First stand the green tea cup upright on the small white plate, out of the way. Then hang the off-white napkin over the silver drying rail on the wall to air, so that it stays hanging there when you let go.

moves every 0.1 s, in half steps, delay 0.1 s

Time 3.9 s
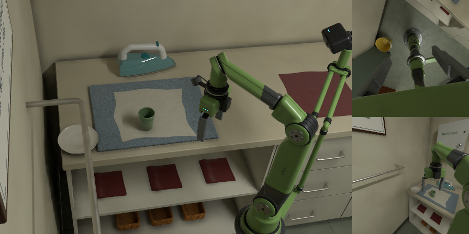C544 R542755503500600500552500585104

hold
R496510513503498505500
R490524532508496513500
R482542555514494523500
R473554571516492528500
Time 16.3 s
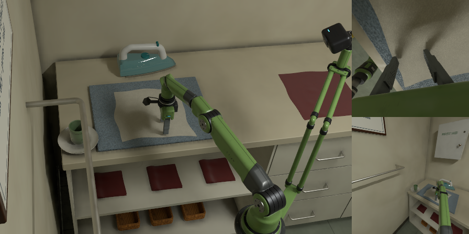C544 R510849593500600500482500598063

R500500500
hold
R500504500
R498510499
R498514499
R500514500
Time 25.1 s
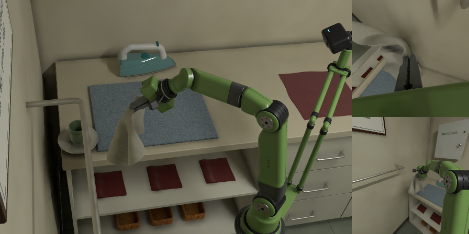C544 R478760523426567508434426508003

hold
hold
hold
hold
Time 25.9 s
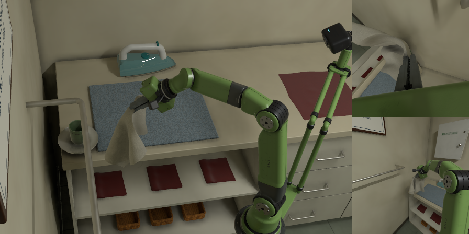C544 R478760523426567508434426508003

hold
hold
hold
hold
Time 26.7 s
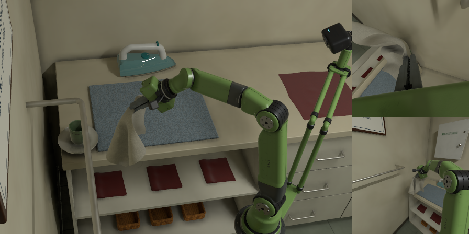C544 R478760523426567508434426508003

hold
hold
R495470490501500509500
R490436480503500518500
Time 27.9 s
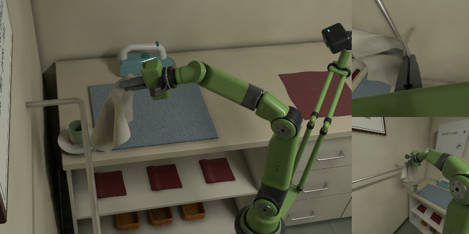C544 R469719504406533506467406502003

R471404421500488527500
R469408419500488525500
R466414416501488523500
R467414414499488523500
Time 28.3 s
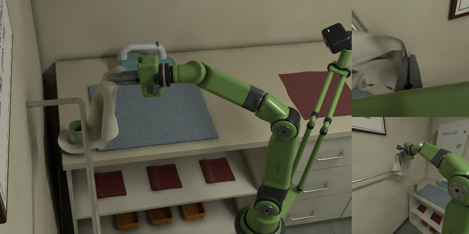C544 R463700488401516498484401500003

R466418411499486523500
R464422409497486522500
R462426404498486520500
R462430402498486518500
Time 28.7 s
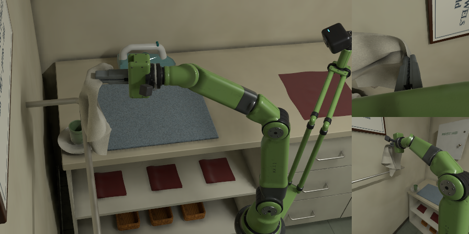C544 R456684471401501490499400500003

R461438399499486516500
R460448397497488516500
R456464394498488514500
R456484395499490510500
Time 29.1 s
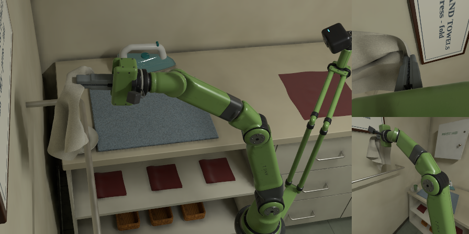C544 R449673450402491481509400502003

R465526413500494500500
R480566437501496492500
R495592469502498486500
R504598489504498480500
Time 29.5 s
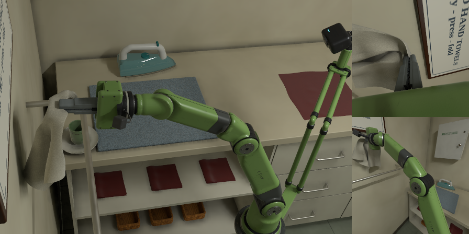C544 R443680435403492477508400502003

R504596499507500473500
R504592501509500467500
R504590501509500465500
R508590501509500467500
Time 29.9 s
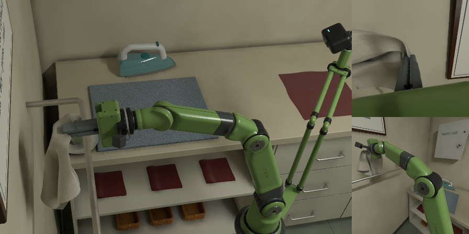C544 R444701434404514477486401497003

R518588504506500468500
R532584506505500470500
R549570511507500473500
R565552514505500478500
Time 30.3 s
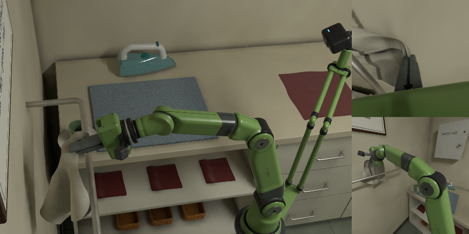C544 R449717436408534479467406492003

R574532518504500482500
R578522519504500482500
R576522518506500483500
R572532517506500483500
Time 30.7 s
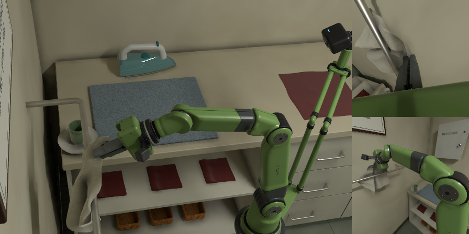C544 R463722439412544479458410490003

R565546514504500480500
R555558513504500480500
R545568510504500480500
R534574507504500482500
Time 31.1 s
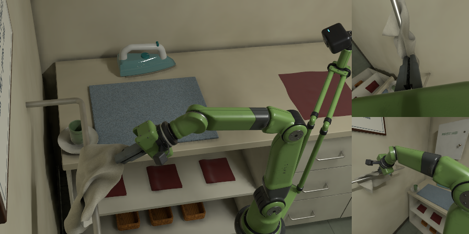C544 R475732442418555481447416487003

R518578504504500482500
R506580500504500482500
R489578496504500480500
R477572495504500482500
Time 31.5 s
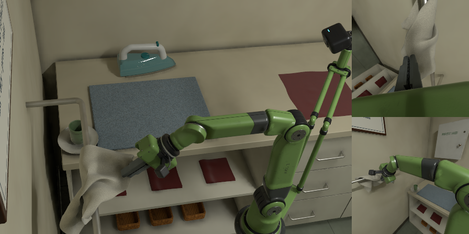C544 R478749442426566483436424485003

R468562494504500487500
R468548494502500492500
R477528495
R490510497
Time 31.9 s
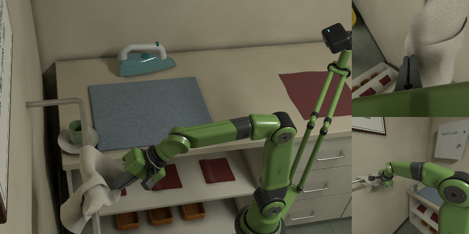C544 R472759441431571484431429484003

hold
hold
hold
hold
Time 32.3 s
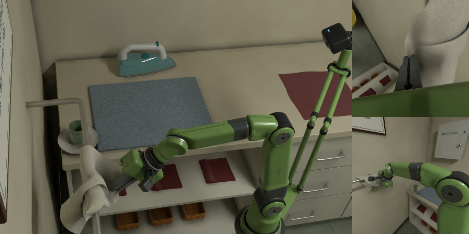C544 R472759441431571484431429484003

hold
hold
hold
hold
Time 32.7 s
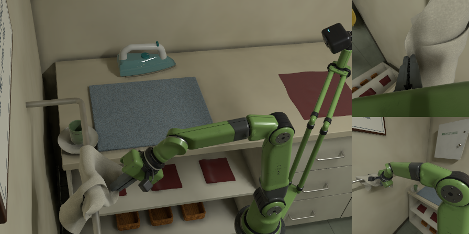C544 R472759441431571484431429484003

hold
hold
hold
R500500500500500500522
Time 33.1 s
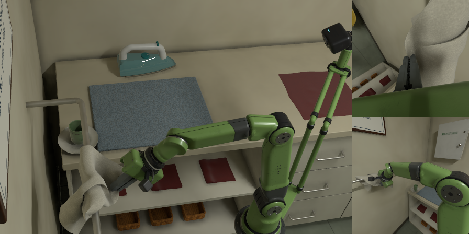C544 R472759441431571484431429484003

hold
hold
hold
R502500501500500500516
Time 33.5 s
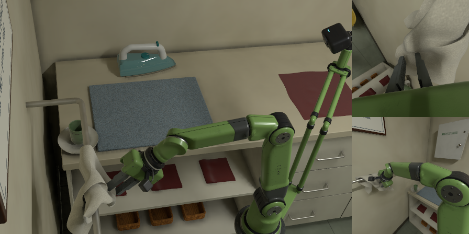C544 R472759441431570484431429484025

R518498504
R539494508500500500534
R565488514
R582486520500500500540
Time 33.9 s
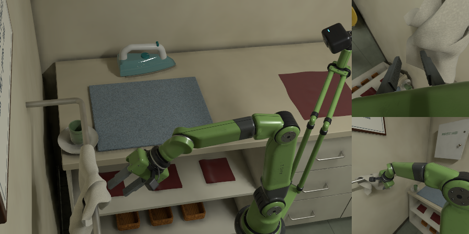C544 R479758442431570484431429484060

R594484522500500500531
R594486522501500498530
R581488517
R561490513
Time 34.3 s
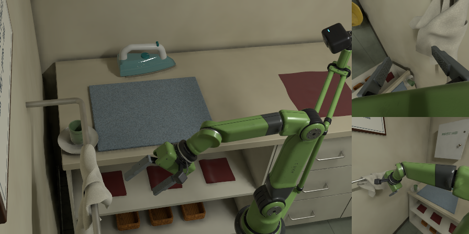C544 R495755446431570484432429484104

R535494507
hold
R502500501
hold
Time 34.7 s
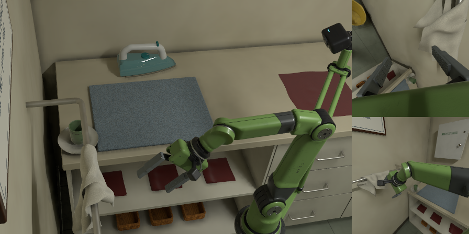C544 R501754448431571484431429484104

hold
hold
hold
hold
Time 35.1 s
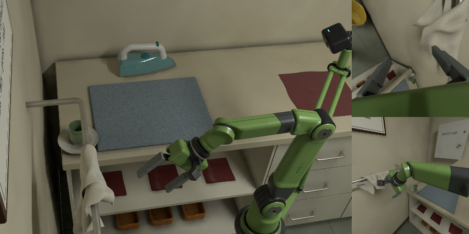C544 R501754448431571484431429484104

hold
hold
hold
hold
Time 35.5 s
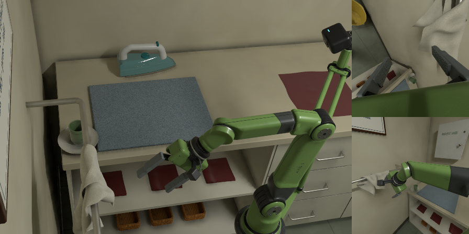C544 R501754448431571484431429484104

hold
hold
hold
hold
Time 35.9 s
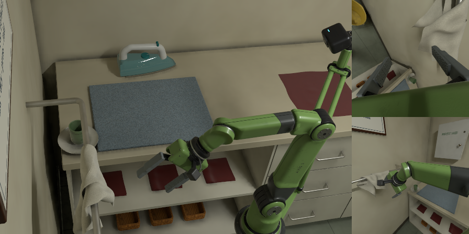C544 R501754448431571484431429484104

hold
hold
hold
hold
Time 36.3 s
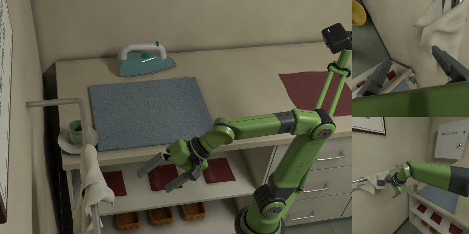C544 R501754448431571484431429484104

hold
hold
hold
hold
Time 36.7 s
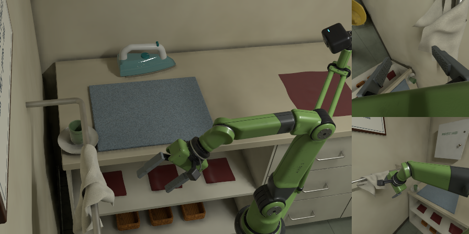C544 R501754448431571484431429484104

done
